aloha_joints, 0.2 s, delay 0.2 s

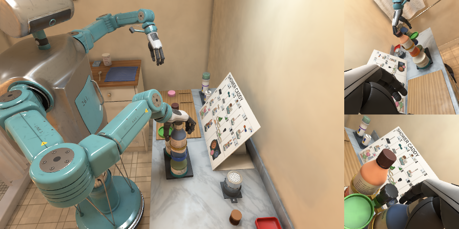R joints 98 53 -96 118 63 -59 47, 482 -169 247, 1 -1 -100, 90 43 1, 73, tips 15 3 124, 21 91 126, 4 90 125. L joints 92 79 -75 114 111 -69 -25, 402 299 321, 0 0 -100, -50 87 1, 37, tips 15 -21 125, 21 -73 126, 4 -73 126. Torso joints 398. Base. Camera 448 -691 787, 2 76 -65, 100 -5 -3
[1.612, 1.383, -1.307, 1.997, 1.935, -1.207, -0.444, 0.39, 0.015, -0.021, 0.125, 0.021, -0.073, 0.126, 0.004, -0.073, 0.126, 1.704, 0.927, -1.675, 2.060, 1.106, -1.035, 0.826, 0.76, 0.015, 0.003, 0.124, 0.021, 0.091, 0.126, 0.004, 0.090, 0.125, 0.398, 0.000, 0.000, 0.000]

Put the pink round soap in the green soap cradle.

[1.615, 1.357, -1.292, 1.888, 1.973, -1.265, -0.539, 0.39, 0.015, -0.020, 0.125, 0.021, -0.073, 0.126, 0.004, -0.073, 0.126, 1.803, 0.935, -1.646, 2.044, 1.253, -1.077, 0.739, 0.76, 0.015, 0.003, 0.124, 0.021, 0.090, 0.126, 0.004, 0.091, 0.125, 0.400, 0.000, 0.000, 0.000]
